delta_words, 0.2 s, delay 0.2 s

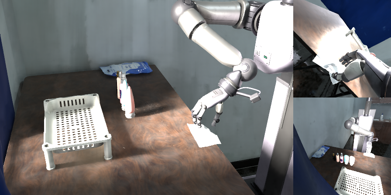R 189 513 805, -11 99 -3, -96 -11 -26, 37, tips 13 14 105, 18 64 105, 4 64 105, -10 65 102. Camera 1325, 0 46 89, 100 0 0

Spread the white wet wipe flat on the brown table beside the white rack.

R right 3 up 5 away 17 tipnear 3 tipleft 11 close 3t500502500i500499500m500499500r500498500
